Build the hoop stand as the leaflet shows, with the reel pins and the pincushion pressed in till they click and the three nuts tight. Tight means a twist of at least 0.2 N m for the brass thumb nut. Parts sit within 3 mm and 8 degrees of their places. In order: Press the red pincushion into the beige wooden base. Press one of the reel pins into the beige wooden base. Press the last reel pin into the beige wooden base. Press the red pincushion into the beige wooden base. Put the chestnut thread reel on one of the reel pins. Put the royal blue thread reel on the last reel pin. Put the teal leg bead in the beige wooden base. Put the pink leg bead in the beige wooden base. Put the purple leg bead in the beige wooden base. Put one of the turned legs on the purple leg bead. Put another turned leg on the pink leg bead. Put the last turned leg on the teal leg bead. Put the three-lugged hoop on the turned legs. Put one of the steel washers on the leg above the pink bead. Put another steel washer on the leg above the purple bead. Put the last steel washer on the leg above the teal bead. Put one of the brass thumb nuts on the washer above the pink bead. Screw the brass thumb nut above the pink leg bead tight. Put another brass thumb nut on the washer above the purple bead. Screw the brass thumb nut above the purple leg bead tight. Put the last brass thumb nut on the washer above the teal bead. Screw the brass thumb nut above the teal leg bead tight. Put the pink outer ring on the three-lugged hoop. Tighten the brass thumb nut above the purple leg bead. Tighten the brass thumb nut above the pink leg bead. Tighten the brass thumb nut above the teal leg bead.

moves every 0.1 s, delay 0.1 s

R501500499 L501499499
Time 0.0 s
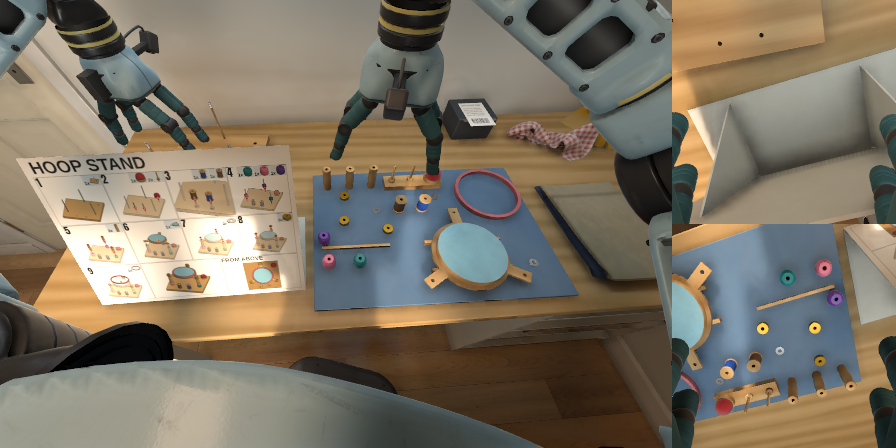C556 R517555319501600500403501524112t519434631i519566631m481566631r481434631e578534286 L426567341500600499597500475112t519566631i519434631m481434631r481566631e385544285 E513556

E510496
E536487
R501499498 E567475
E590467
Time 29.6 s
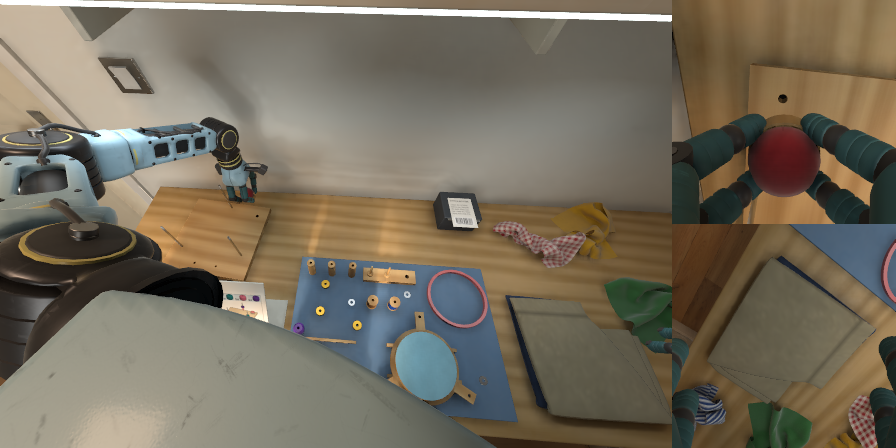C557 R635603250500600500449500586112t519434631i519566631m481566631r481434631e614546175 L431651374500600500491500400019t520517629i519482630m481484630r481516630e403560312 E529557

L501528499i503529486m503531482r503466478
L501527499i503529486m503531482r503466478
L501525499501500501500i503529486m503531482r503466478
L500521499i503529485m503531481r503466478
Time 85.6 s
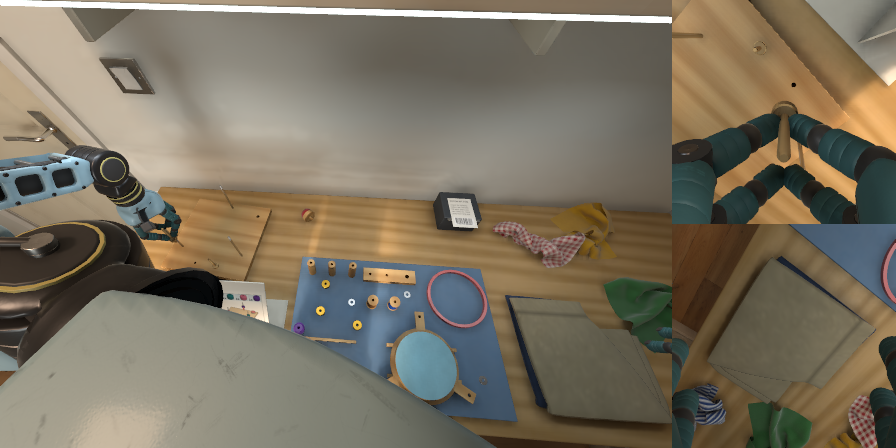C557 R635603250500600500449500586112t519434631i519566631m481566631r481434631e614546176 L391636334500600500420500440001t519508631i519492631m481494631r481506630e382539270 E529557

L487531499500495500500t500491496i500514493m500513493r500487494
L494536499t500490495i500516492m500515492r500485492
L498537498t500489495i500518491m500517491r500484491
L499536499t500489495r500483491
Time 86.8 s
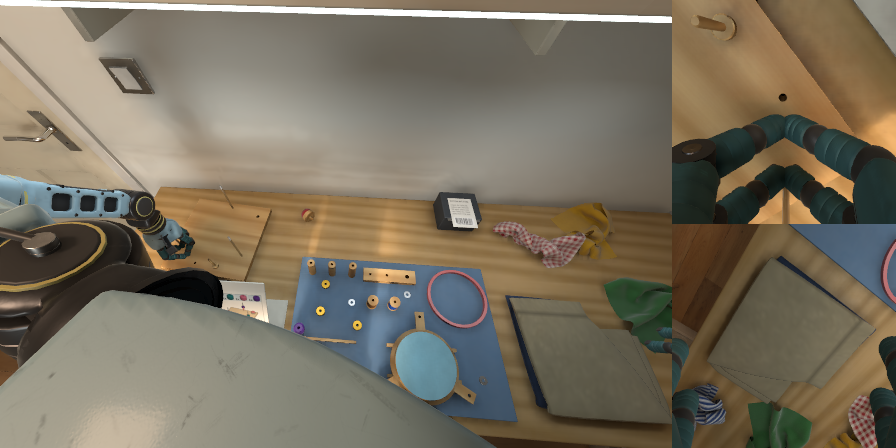C557 R635603250500600500449500586112t519434631i519566631m481566631r481434631e614546176 L386665335500600500423500436000t519506630i519495630m481495630r481506630e386548290 E529557

hold
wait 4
L501500499
hold
hold
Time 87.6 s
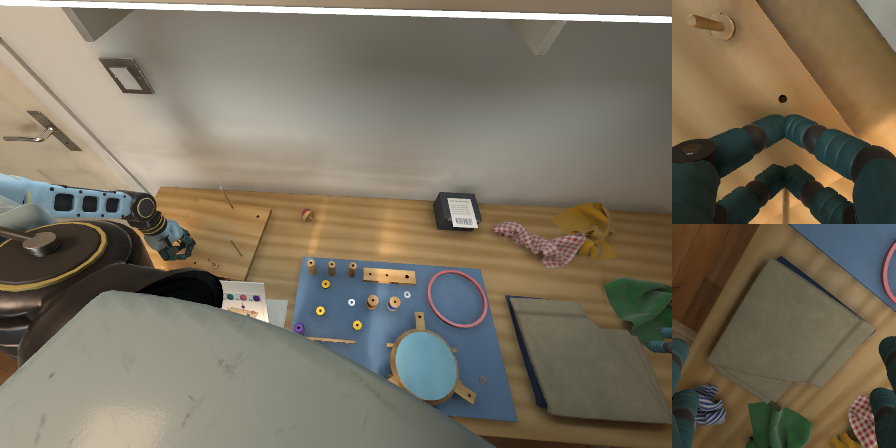C557 R635603250500600500449500586112t519434631i519566631m481566631r481434631e614546176 L386666335500600500423500436000t519506630i519495630m481495630r481506630e386548291 E529557

hold
L500496499t500493497i500512494m500514493r500486493
L500491499
L500484499t500496498i500508496m500509495r500491495
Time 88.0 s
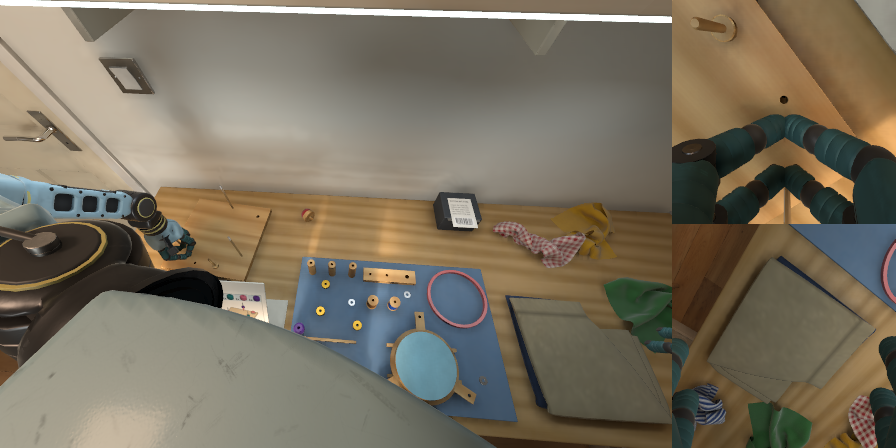C557 R635603250500600500449500586112t519434631i519566631m481566631r481434631e614546176 L386665334500600500423500436000t519506630i519495630m481495630r481506630e386548291 E529557

L500478498t500503500i500498500m500499499r500501499
L499470498t500510501i500490501m500490501r500509501
L498463499t500508501i500491501m500491501r500508501
L499459500500499500500t500511501i500487501m500487501r500512501
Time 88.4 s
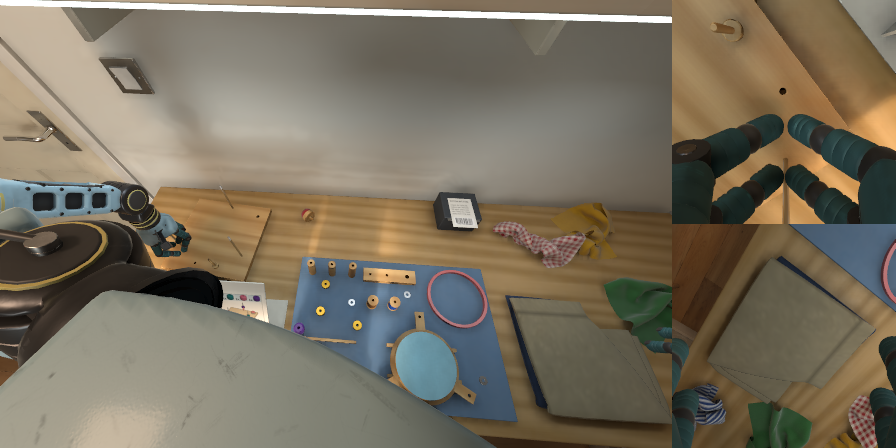C557 R635603250500600500449500586112t519434631i519566631m481566631r481434631e614546176 L386657334500600500423500436006t519512630i519490630m481490631r481511630e384545285 E529557

L501459499500497500500t500505500i500493500m500493500r500507500
L504464500500494500500t500509500i500490500m500490500r500510500
L507470501500491500500t500505500i500494500m500494500r500506500
L510478502500486500500t500508500i500492500m500491500r500508500
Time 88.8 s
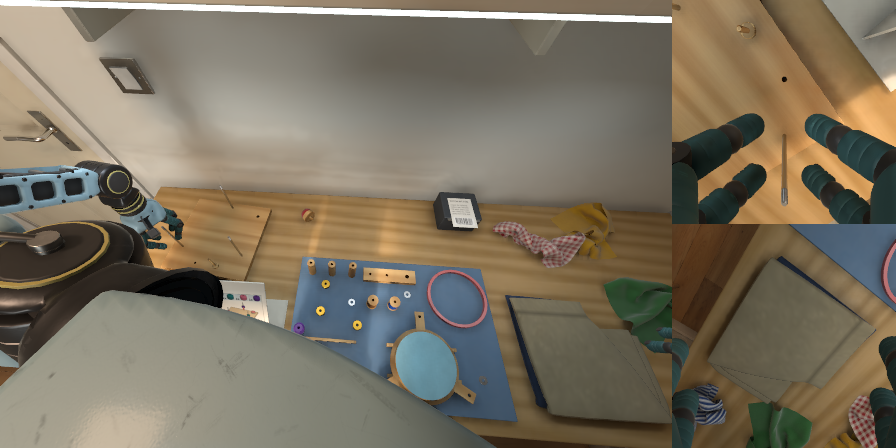C557 R635603250500600500449500586112t519434631i519566631m481566631r481434631e614546176 L387643335499600501426500432027t519522631i519479631m481479631r481521631e383540276 E529557

L512485501500483500500m500494500
L514490501500480499500t500506500i500493500m500493500r500507500
L516493501500479499500t500505500i500494500m500495500r500506500
L517495500500479499500t500506500i500494500m500494500r500506500
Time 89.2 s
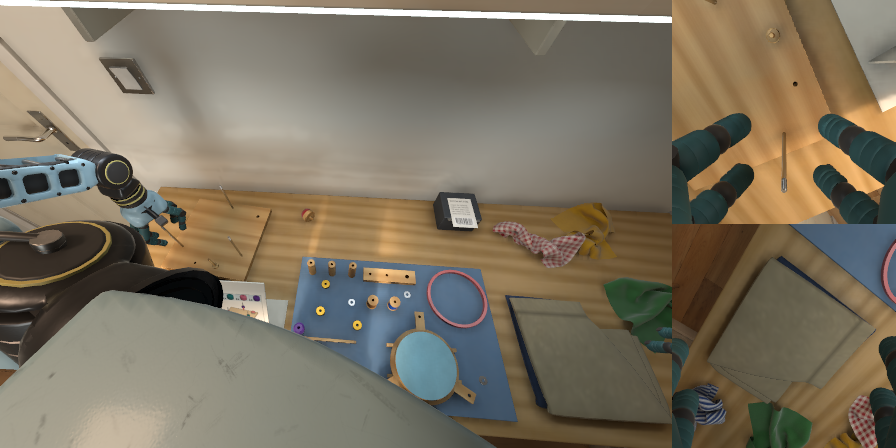C557 R635603250500600500449500586112t519434631i519566631m481566631r481434631e614546176 L391637335499600501443500418041t519529631i519471631m481471631r481529631e382538274 E529557

L517496500500479500500t500505500i500494500m500494500r500506500
L516495500500479500500t500505500i500494500m500494500r500506500e500502500
L515495501500478500500t500505500i500494500m500494500r500506500
L515495500500478500500t500505500i500495500m500494500r500505500
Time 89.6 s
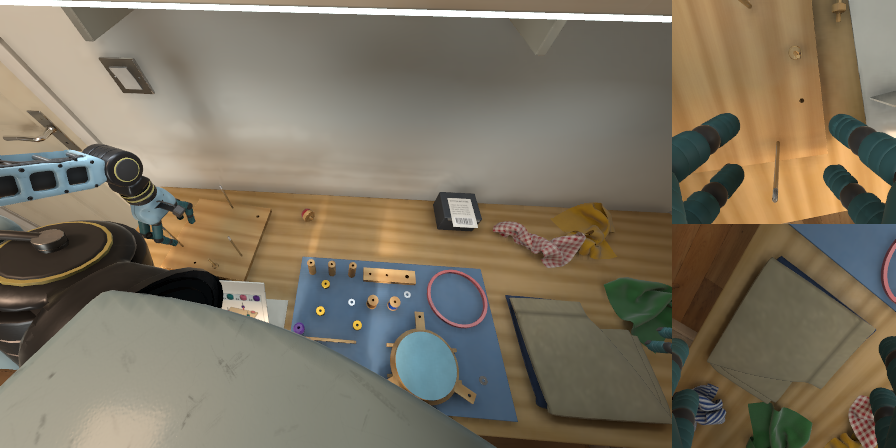C557 R635603250500600500449500586112t519434631i519566631m481566631r481434631e614546176 L398635335499600500467500406055t519535631i519465631m481465631r481535631e382537274 E529557

L515495500500478500500t500505500i500495500m500494500r500505500
L515495499500479499500t500505500i500495500m500495500r500505500
L515495500500479499500t500505500i500494500m500495500r500506500
L516495500500479500500t500505500i500494500m500495500r500506500
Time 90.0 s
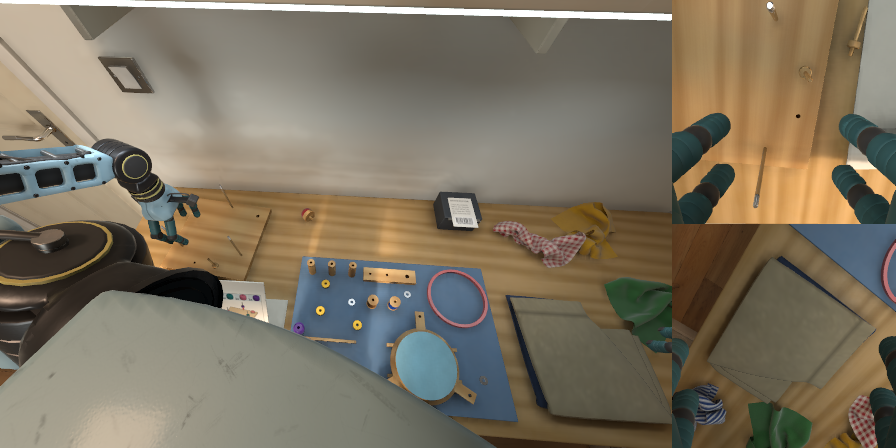C557 R635603250500600500449500586112t519434631i519566631m481566631r481434631e614546176 L403633335499600500494500400067t519542631i519459631m481459631r481541631e383537275 E529557

L516495501500479500500t500505500i500494500m500495500r500506500
L517496500500479500500t500504500m500495500
L517496499500479500500t500505500i500495500m500494500r500505500
L518497498500478500500
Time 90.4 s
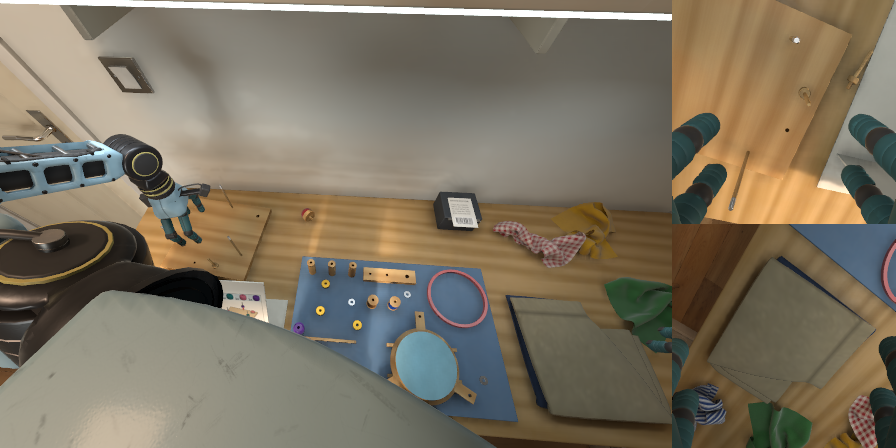C557 R635603250500600500449500586112t519434631i519566631m481566631r481434631e614546176 L410632336499600500520500402078t519547631i519453631m481453631r481547631e383537276 E529557

L519497498500478499500t500504500i500495500m500495500r500505500e500505503
L520498498501478499500t500503500
L521498497501479500500t500504500i500496500m500496500r500504500
L521499497500479500500i500497500r500503500
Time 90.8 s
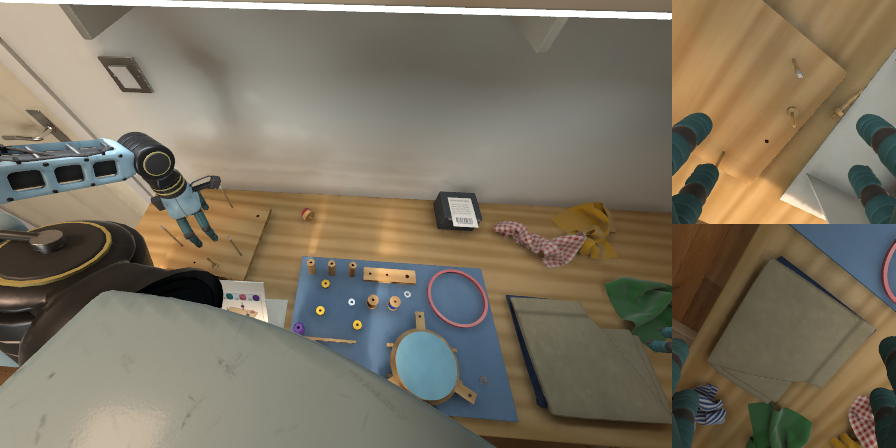C557 R635602250500600500449500586112t519434631i519566631m481566631r481434631e614546176 L417631335499600500546500411088t519552631i519448631m481448631r481552631e383538278 E529557

L521499498500479500500t500504500i500496500m500496500r500504500
L521498499500479500500
L522497498500479500500t500504500i500496500m500496500r500504500
L522497498500478499500
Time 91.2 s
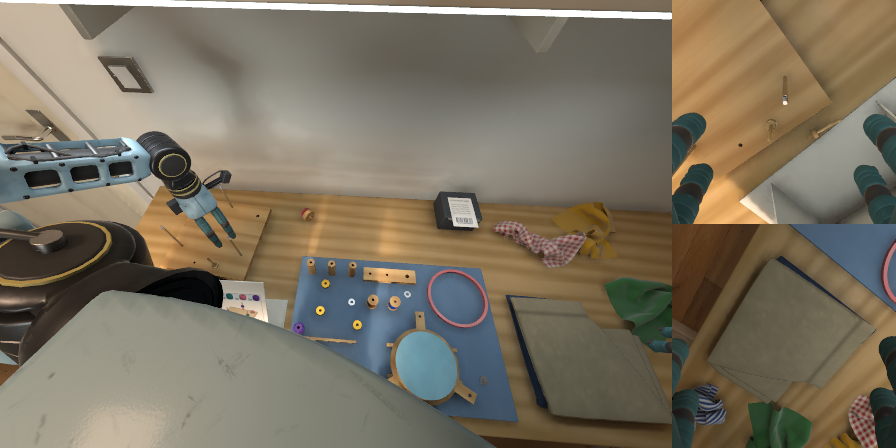C557 R635602250500600500449500586112t519434631i519566631m481566631r481434631e614546176 L425630335499600500568501427096t519556631i519444631m481444632r481556631e383539281 E529557

L522497498500478499500t500503500i500496500m500496500r500504500
L521498498500478500500t500502500i500497500
L521498498500479500500t500504500i500496500m500496500r500504500
L521499498500479500500t500503500
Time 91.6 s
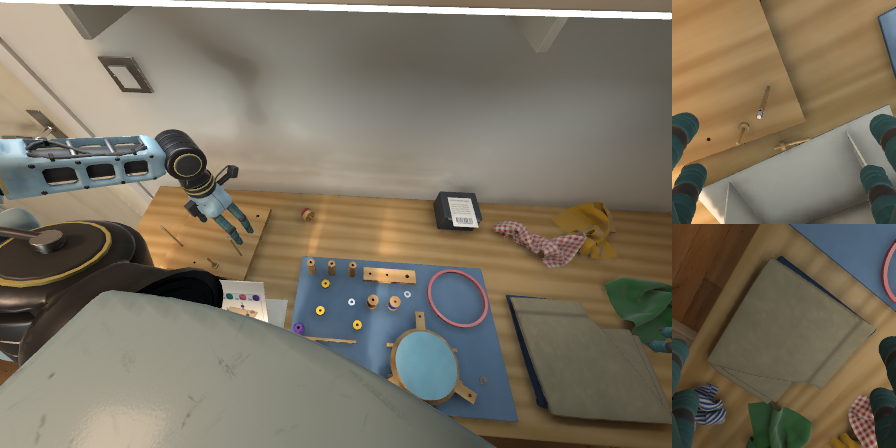C557 R635602250500600500449500586112t519434631i519566631m481566631r481434631e614546176 L433629334499600499586500448104t519560631i519440631m481440631r481560631e384541285 E529557

L521498498501479500500t500503500i500496500m500497500r500504500
L520498498501479499500t500502500m500498500
L518498498500480499500t500502500i500497500m500497500r500503500
L516499498500483499500
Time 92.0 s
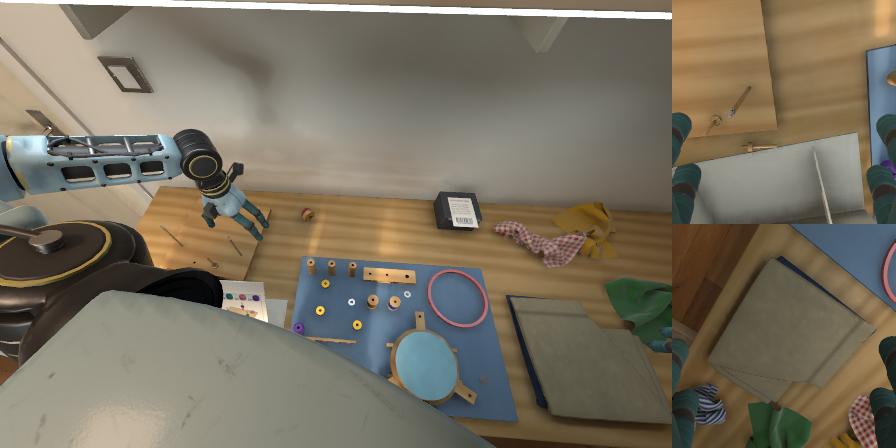C557 R635602250500600500449500586112t519434631i519566631m481566631r481434631e614546176 L441629334499600500596500472112t519564631i519436631m481436631r481564631e386543289 E529557

L513499499500486500500t500501500
L510499499500490500500t500501500
L506499498500493500500
hold
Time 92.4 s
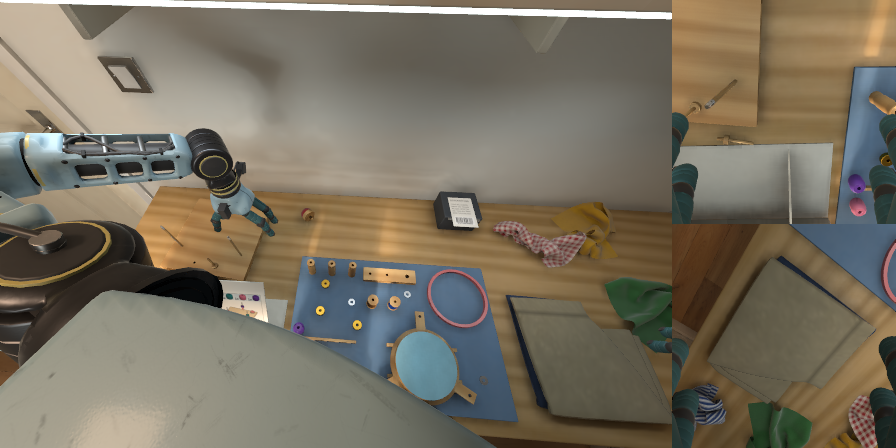C557 R635602250500600500449500586112t519434631i519566631m481566631r481434631e614546176 L445629334500600499599500489112t519566631i519434631m481434631r481566631e387544293 E529557

hold
hold
L500500499
hold
Lt500499501i500502501m500502501r500498501
